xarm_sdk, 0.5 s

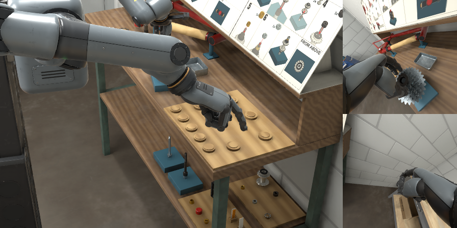R 378 -388 363, 9 -3 -100, 94 -34 9, 0, tips 35 77 95, 30 110 121, 6 40 65, -13 38 60. L 445 428 165, 0 0 -100, -24 -97 0, 48, tips 17 -16 124, 27 -80 125, 6 -80 124, -13 -40 66. Base. Camera 53 -1368 1094, 19 81 -56, 97 -22 0
right.set_servo_cartesian([378.0, -388.4, 363.2, 174.8, -0.2, 70.2])
right.set_gripper_position(0)
right.move_thumb(34.7, 76.7, 94.5)
right.move_index(29.5, 110.0, 120.6)
right.move_middle(5.6, 39.9, 64.6)
right.move_ring(-13.0, 37.6, 59.6)
left.set_servo_cartesian([445.1, 428.4, 164.9, 179.7, -0.1, -13.6])
left.set_gripper_position(424)
left.move_thumb(17.2, -15.8, 123.5)
left.move_index(26.6, -80.3, 124.7)
left.move_middle(5.6, -80.0, 124.4)
left.move_ring(-13.1, -40.3, 65.8)
base.move(0.0, 0.0, 0.0)

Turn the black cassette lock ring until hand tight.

right.set_servo_cartesian([377.7, -388.3, 363.2, 174.8, -0.2, 70.2])
right.move_thumb(34.8, 76.7, 94.5)
right.move_index(29.4, 109.5, 120.3)
right.move_middle(5.6, 39.9, 64.5)
right.move_ring(-12.8, 37.6, 59.5)
left.set_servo_cartesian([445.9, 429.0, 162.3, 179.9, 0.0, -8.6])
left.set_gripper_position(336)
left.move_thumb(16.7, -19.4, 123.0)
left.move_index(26.5, -75.9, 124.2)
left.move_middle(5.6, -76.1, 123.9)
left.move_ring(-13.3, -40.6, 66.1)
base.move(0.0, 0.1, 0.0)
